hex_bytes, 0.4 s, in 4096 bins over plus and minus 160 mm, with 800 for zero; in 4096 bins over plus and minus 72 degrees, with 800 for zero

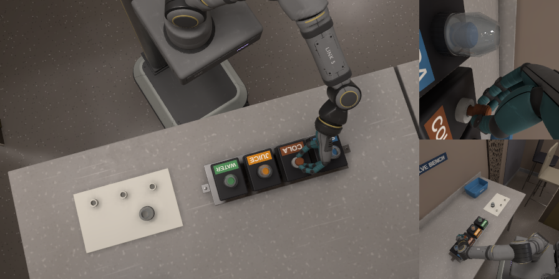R 249 1002 81, -60 76 -26, 36 -4 -93, 14, tips 13 25 104, 18 51 106, 4 54 105. Base. Camera 1094, 0 99 14, 100 0 0

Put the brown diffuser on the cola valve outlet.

825803831800800800FF5800800800800800800800800800800800800
